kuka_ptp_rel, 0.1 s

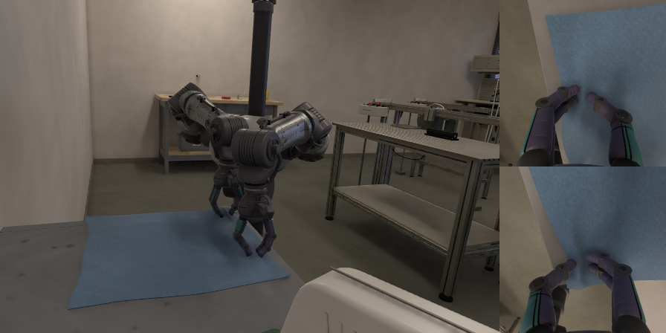R joints 118 -20 56 54 -41 -76 106, 347 96 911, 0 0 -100, 68 -73 0, 11, tips 0 -13 95, 8 9 96, -8 10 96. L joints 113 13 35 38 -42 -79 137, 476 219 912, 5 8 -100, 60 -80 -3, 8, tips 0 10 96, 8 -9 97, -8 -9 97. Torso joints 242. Camera 988 417 1193, -89 -38 -24, -40 91 6

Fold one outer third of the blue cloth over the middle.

R: PTP_REL {A1 0.06, A2 0.46, A3 0.09, A4 0.57, A5 0.07, A6 0.45, A7 0.02}
R: GRIP(5.7)
R: SET_middle({middle_x 0.0, middle_y -1.4, middle_z -0.1})
L: PTP_REL {A1 0.19, A2 0.15, A3 -0.04, A4 0.44, A5 -0.07, A6 0.43, A7 0.18}
L: GRIP(0.0)
L: SET_thumb({thumb_x 0.0, thumb_y -1.2, thumb_z 0.1})
L: SET_index({index_x 0.0, index_y 1.4, index_z 0.0})
L: SET_middle({middle_x 0.0, middle_y 1.4, middle_z 0.0})
